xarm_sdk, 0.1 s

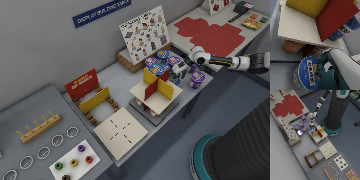R 519 -388 122, 0 0 -100, 97 26 0, 61, tips 13 4 124, 20 35 72, 4 125 121, -10 41 66, -21 39 60. Base. Camera 762 355 975, 3 -60 -80, -100 -5 0
arm.set_servo_cartesian([518.6, -388.3, 121.6, -179.8, 0.0, 105.2])
arm.set_gripper_position(537)
arm.move_thumb(12.5, 4.4, 124.1)
arm.move_index(19.5, 35.1, 72.0)
arm.move_middle(3.8, 124.9, 121.2)
arm.move_ring(-9.9, 40.7, 66.1)
arm.move_little(-21.4, 39.0, 59.7)
base.move(0.0, 0.0, 0.0)

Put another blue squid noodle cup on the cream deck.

arm.set_servo_cartesian([519.5, -387.8, 105.4, -179.7, 0.1, 105.3])
arm.set_gripper_position(538)
arm.move_thumb(12.4, 3.7, 124.5)
arm.move_index(19.5, 35.2, 72.0)
arm.move_ring(-9.9, 40.7, 65.8)
arm.move_little(-20.8, 39.0, 59.2)
base.move(0.1, 0.0, 0.0)
